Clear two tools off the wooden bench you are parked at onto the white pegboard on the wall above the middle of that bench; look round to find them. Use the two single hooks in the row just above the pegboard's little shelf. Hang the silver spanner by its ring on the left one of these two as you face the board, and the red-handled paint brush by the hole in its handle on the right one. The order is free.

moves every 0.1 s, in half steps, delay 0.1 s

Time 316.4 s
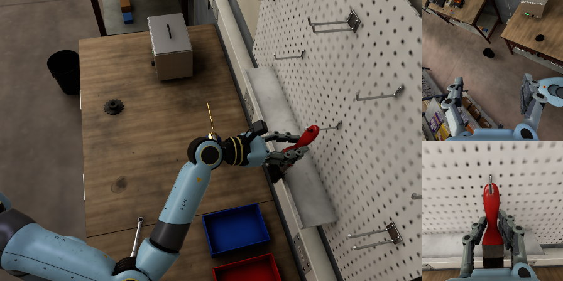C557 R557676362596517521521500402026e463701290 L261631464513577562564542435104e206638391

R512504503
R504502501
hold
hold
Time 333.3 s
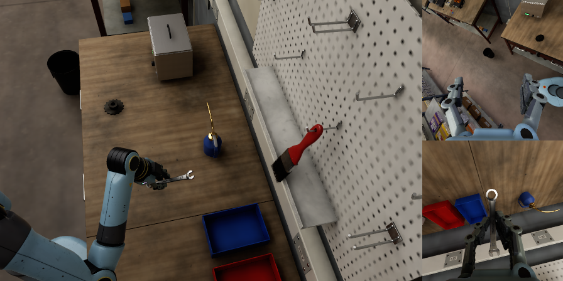C557 R470757379539590520486484598013e430746300 L261631464513577562564542435104e206638391

R522464514487466484500
R520464513486466486500
R521462512484466484500
R523462513485468483500
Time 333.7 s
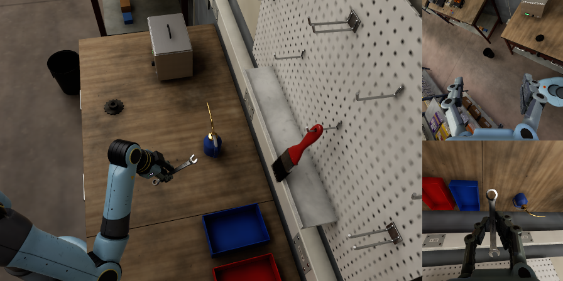C557 R475750382543588521462497592013e433744305 L261631464513577562564542435104e206638391

R522464514485468483500
R522464514484468484500
R522462514482468483500
R522462514482468483500
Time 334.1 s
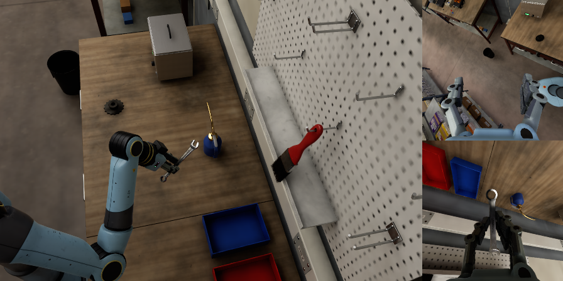C557 R479743385548585522442512581013e436743311 L261631464513577563564542435104e206638391

R522462514482468483500
R522464514482468483500
R520464513482470483500
R520462513481470485500
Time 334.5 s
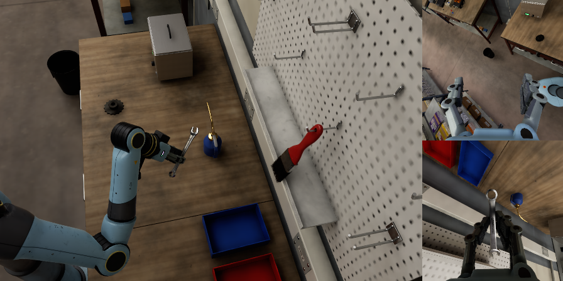C557 R484735388553582522428529563013e438742317 L261631464513577563564542435104e206638391

R522460514480470484500
R522462514480470484500
R523464513481470482500
R520462513480470484500
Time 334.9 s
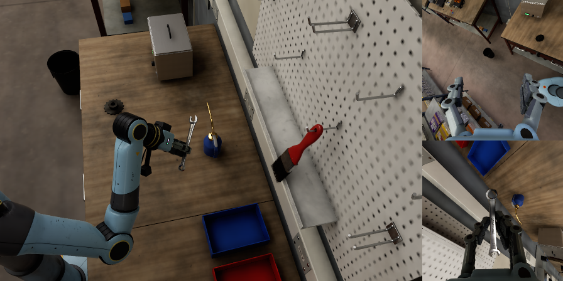C557 R488728390557579522421545542013e440740324 L261631464513577562564542435104e206638391

R520462513478470483500
R522462514478472483500
R522462514478472483500
R522462514478472483500
